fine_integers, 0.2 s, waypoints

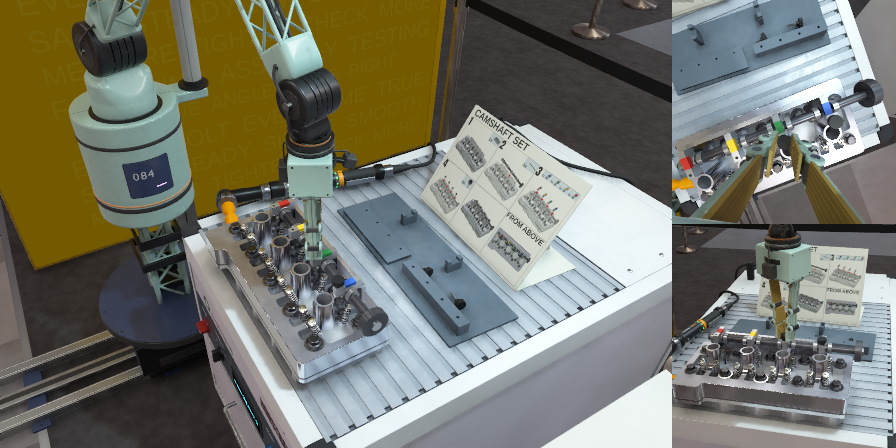R 753 199 197, 0 0 -100, 87 -49 0, 24. Camera 1572 -217 995, -67 39 -63, 50 87 0
75327,19921,19729,-27148,-15799,-53,2400

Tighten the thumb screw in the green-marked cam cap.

75267,19822,19831,-29579,-10589,-54,0
